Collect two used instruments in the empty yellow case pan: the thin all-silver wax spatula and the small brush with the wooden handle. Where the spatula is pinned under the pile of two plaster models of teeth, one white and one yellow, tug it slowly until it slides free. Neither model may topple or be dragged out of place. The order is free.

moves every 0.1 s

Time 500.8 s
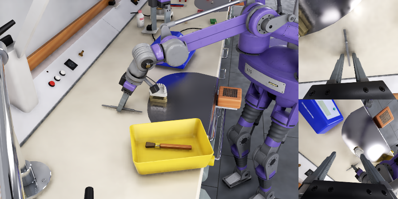C533 R511612526500600500550500413080e598548584 L471668485460591514468500405026e595593504

hold
L500500500500500500474
hold
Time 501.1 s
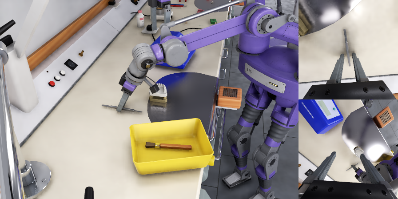C533 R511612526500600500550500413080e598548584 L471668485460591514468500405026e595593504

hold
hold
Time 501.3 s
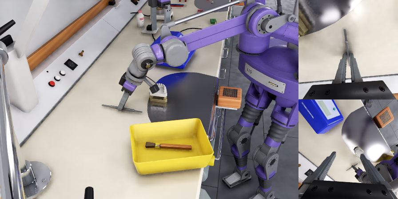C533 R511612526500600500550500413080e598548584 L471668485460591514468500405009e595593504

hold
hold
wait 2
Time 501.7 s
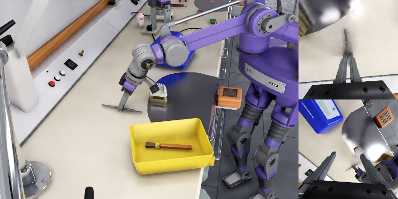C533 R511612526500600500550500413080e598548584 L471668485460591514468500405008e595593504

L500493499
L501484497500498500500
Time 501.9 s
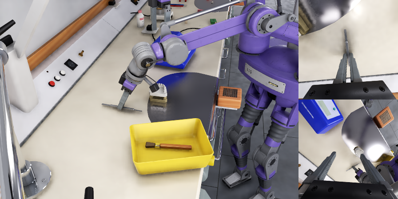C533 R511612526500600500550500413080e598548584 L471667485460591514468500405008e595593504

L506474491500494500500
L510467485500491500500
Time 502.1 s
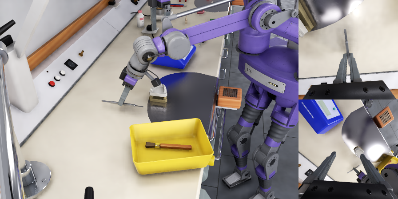C533 R511612526500600500550500413080e598548584 L473659482459591511473500404008e597590504

L511469484500491500500
L509477487500492500500
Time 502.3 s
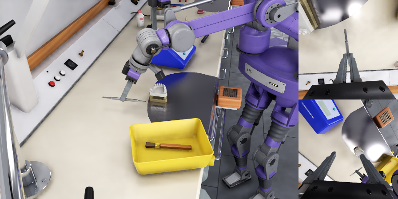C533 R511612526500600500550500413080e598548584 L475654480459591509478500402008e599585504

L505488493
hold
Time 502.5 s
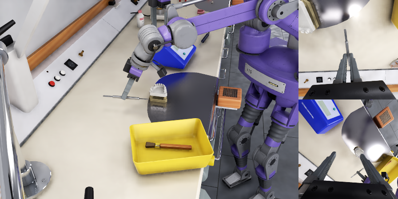C533 R511612526500600500550500413080e598548584 L476651478458591508482500402008e601582504

hold
hold
L503499494500499500500
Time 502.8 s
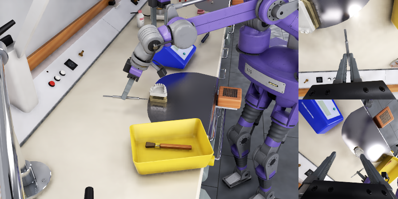C533 R511612526500600500550500413080e598548584 L476651478459591508482500402008e601582504

L507497487
L513493477
